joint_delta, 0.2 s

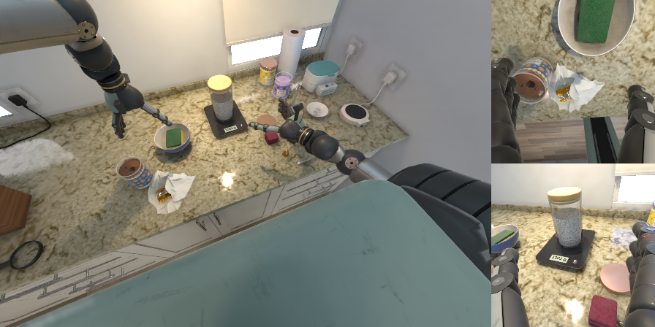R joints -31 45 8 131 -7 -11 133, 529 -280 187, 93 34 -15, 34 -94 0, 126, tips 0 -76 145, 23 74 147, 0 74 146, -23 74 147. L joints 116 17 -122 80 -71 28 -130, 613 134 213, 0 0 -100, -18 -98 0, 126, tips 0 76 145, 23 -74 147, 0 -74 147, -23 -74 147. Torso joints 842. Camera 117 -27 643, 47 -19 -86, -37 -93 0

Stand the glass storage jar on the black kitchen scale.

R478506524511498505512500t500501500i500500500m500500500r500500500 L501500500499499501500499t500499500i500500500m500501500r500501500
